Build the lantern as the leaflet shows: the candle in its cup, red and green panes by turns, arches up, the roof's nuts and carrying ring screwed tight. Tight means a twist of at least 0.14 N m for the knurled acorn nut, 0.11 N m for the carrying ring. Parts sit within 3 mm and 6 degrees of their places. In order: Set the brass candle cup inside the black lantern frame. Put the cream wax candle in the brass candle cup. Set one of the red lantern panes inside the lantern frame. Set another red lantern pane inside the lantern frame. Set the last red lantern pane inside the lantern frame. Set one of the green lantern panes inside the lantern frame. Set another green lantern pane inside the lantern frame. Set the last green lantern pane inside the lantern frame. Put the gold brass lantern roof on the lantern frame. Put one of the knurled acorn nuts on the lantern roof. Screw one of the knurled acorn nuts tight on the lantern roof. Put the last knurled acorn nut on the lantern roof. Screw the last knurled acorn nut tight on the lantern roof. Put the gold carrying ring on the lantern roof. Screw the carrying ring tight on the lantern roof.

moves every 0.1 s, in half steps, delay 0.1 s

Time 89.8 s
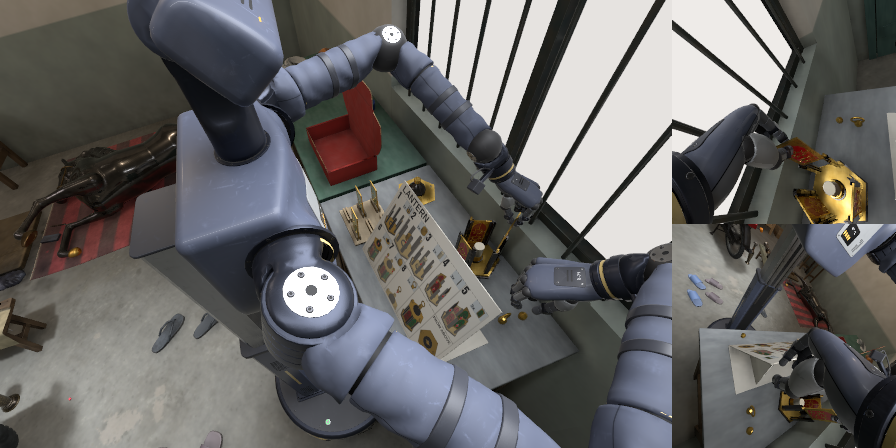C552 R566655311496600506407494536007t515531625i516562625m506543574r490540566l479539560e544606243 L587675373507600494416510554000t515460624i516448626m507455563r490457556l478458551e514591440

L497496504
L497480504e498476502
L500470502
L500468500
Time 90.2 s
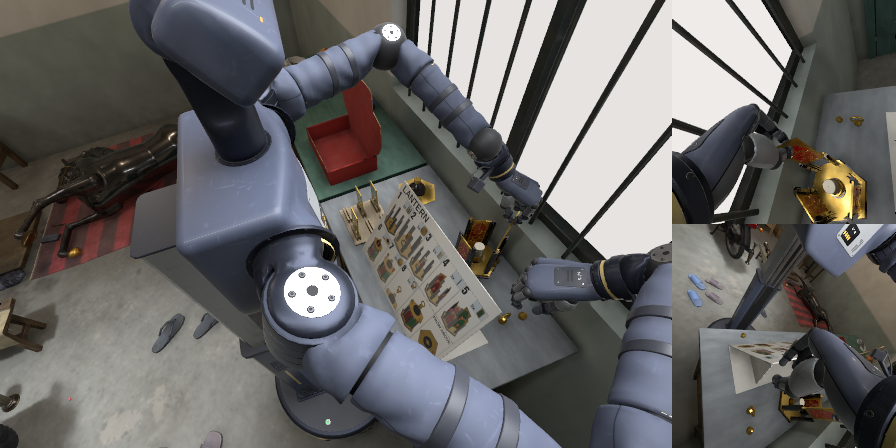C552 R567655311496600506407494536007t515531625i516562625m506543574r490540566l479539560e544606243 L587673374507600494416509554000t515461624i516448626m507455563r490457556l478458551e514589441

L498480500
hold
L500498500
hold
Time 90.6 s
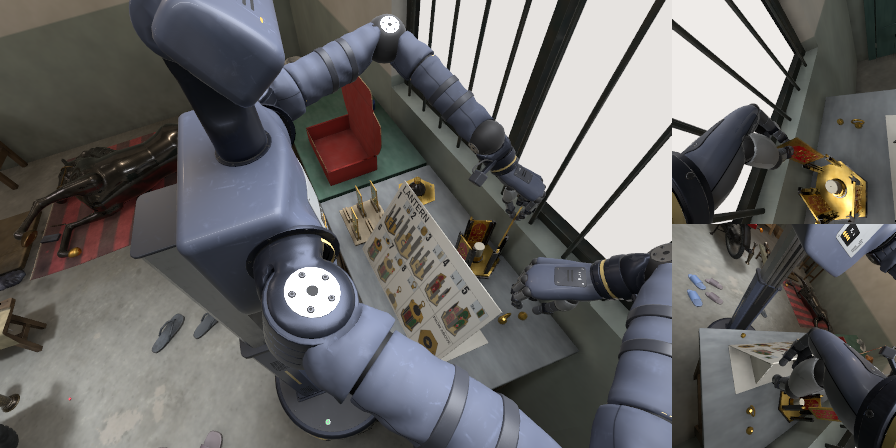C552 R567655311496600506407494536007t515531625i516562625m506543574r490540566l479539560e544606243 L586669374507600494416509554000t515461624i516448626m507455563r490457556l478458551e514586441

hold
hold
L500512498500500498500
L500526498498500498500
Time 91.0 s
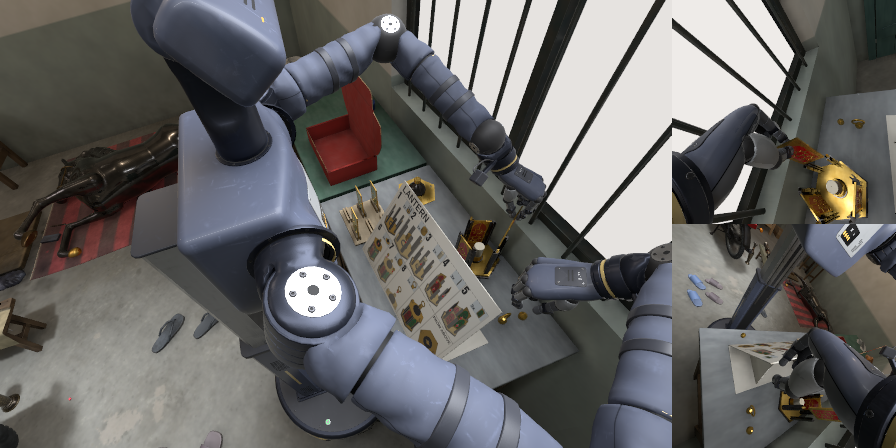C552 R567655311496600506407494536007t515531625i516562625m506543574r490540566l479539560e544606243 L587669374507600494416509554000t515461624i516448626m507455563r490457556l478458551e514585441

L500530498
L502524500
L502520500
L500518500
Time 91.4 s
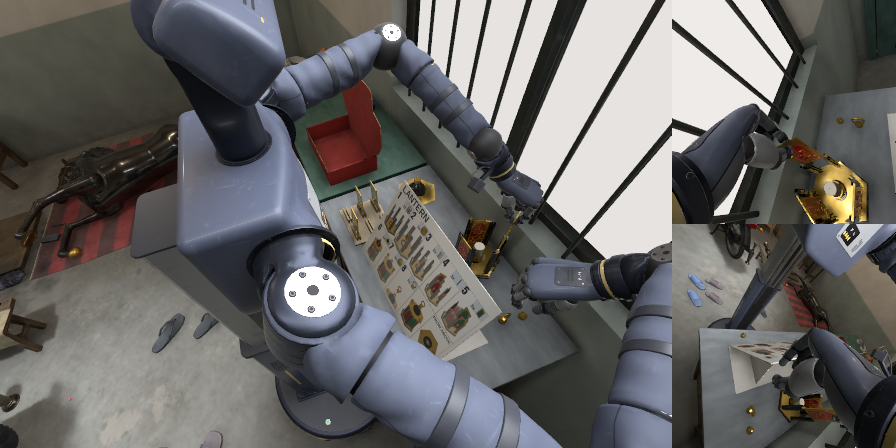C552 R567655311496600506407494536007t515531625i516562625m506543574r490540566l479539560e544606243 L587674374508600494416510554000t515461624i516448626m507455563r490457556l478458551e514590440

L498510500
hold
L500500500
L500500500
